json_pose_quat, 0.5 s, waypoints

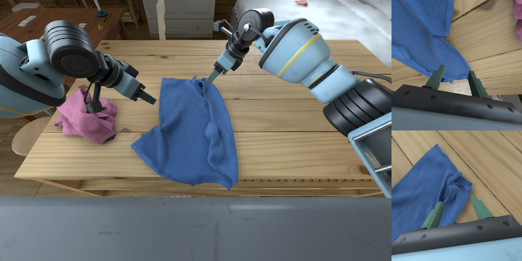R 674 -66 901, 21 43 -88, 90 -45 0, 65. L 532 161 931, 36 -30 -88, 64 77 0, 56. Base. Head 0 58. Camera 193 0 1266, 53 0 -85, 0 -100 0
{"right": {"position": [0.674, -0.066, 0.901], "rotation": [0.131, -0.824, -0.510, -0.209], "gripper": 0.065}, "left": {"position": [0.532, 0.161, 0.931], "rotation": [0.227, 0.329, 0.913, -0.082], "gripper": 0.056}, "base": [0.000, 0.000, 0.000], "head": [0.002, 1.013]}

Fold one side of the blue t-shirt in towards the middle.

{"right": {"position": [0.710, -0.106, 0.889], "rotation": [0.092, -0.896, -0.374, -0.221], "gripper": 0.062}}
